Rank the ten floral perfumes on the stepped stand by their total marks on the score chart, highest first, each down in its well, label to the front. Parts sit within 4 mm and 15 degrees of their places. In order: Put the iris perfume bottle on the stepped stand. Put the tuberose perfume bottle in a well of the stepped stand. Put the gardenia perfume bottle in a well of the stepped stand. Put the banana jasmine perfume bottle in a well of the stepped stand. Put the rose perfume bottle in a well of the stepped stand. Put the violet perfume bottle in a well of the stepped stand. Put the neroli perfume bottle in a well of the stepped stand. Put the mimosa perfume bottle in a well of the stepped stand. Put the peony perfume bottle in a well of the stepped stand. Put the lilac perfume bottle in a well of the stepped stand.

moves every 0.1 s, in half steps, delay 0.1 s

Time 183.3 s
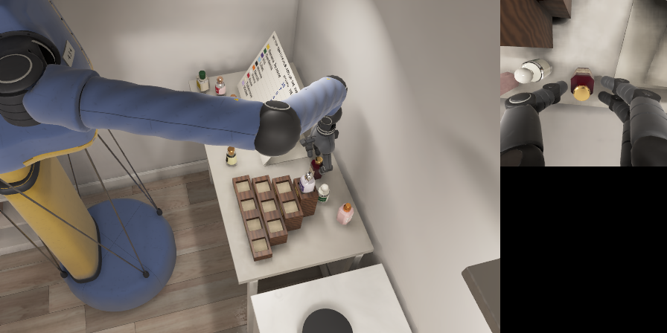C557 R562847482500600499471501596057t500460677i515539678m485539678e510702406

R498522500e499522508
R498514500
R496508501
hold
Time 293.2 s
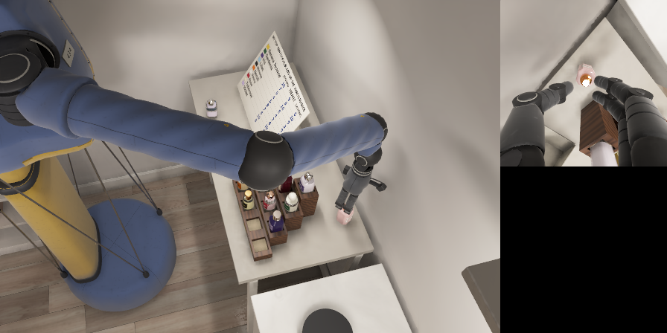C557 R583835437500600500442500418035t500470677i515528678m485528678e504695381

R496496501
hold
R496500501
R496506501
R498514502
R498520502
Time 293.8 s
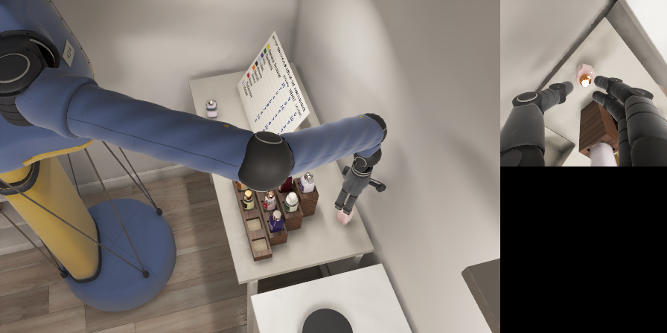C557 R583836437500600500442500418035t500470677i515528678m485528678e504696382

R496524503
R496522501
R498518500
R498514502
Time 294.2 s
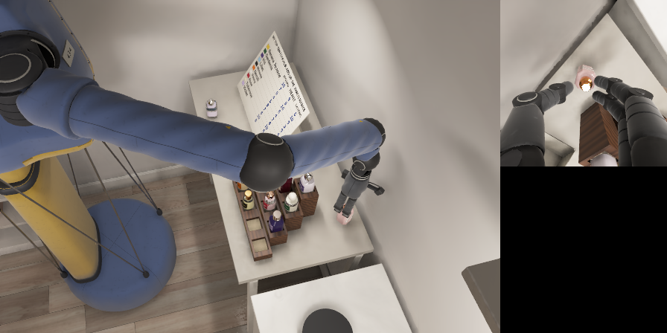C557 R583841437500600500442500418035t500470677i515528678m485528678e505699383

R496510503
R496504503
hold
hold
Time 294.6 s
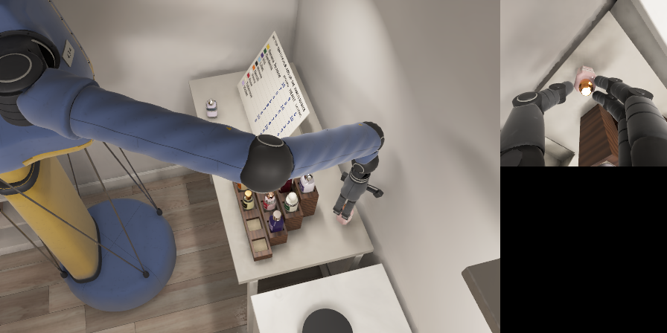C557 R583844437500600500442500418035t500470677i515528678m485528678e505701384

hold
Rt500509500i500492500m500491500
R498498500t500502499i500499500m500498499
Rt500506498i500496499m500495498
Rt500506500i500495500m500494500
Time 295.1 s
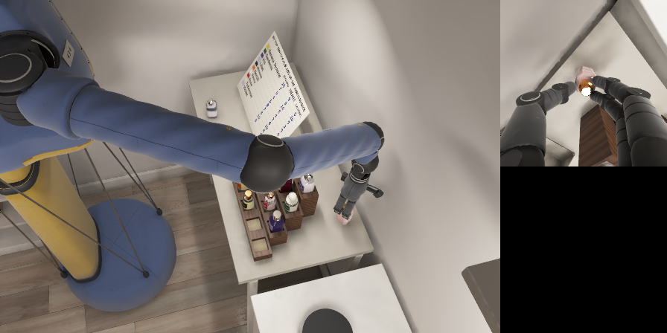C557 R583844437500600500442500418026t500475676i515525678m485523678e505701384

Rt500504500i500496500m500496500
Rt500503501m500497501
Rt500503500i500495500m500497500
hold
Rt500499500i500495500
Rt500504499i500497499m500497499
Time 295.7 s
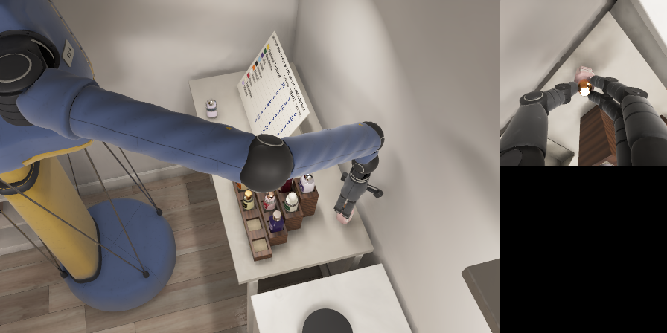C557 R583844437500600500442500418017t500479677i515520678m485517678e505701384

Rt500509497i500494498m500494498
Rt500514495i500491497m500492497
Ri500492497
Rt500512495i500491497m500492497
Ri500492497m500494498
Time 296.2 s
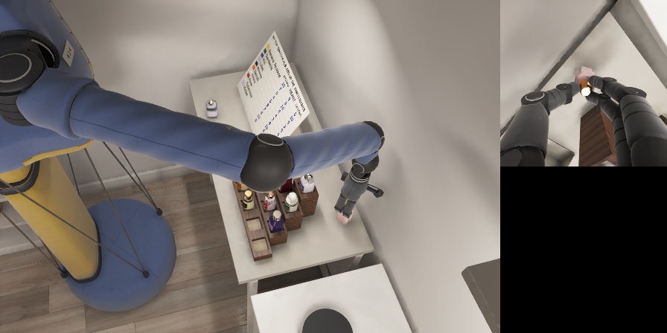C557 R583844437500600500442500418010t500483676i515517677m485514677e505701384

Rt500510496i500493498
Rm500495499
R496494501
R496488499
R496476499
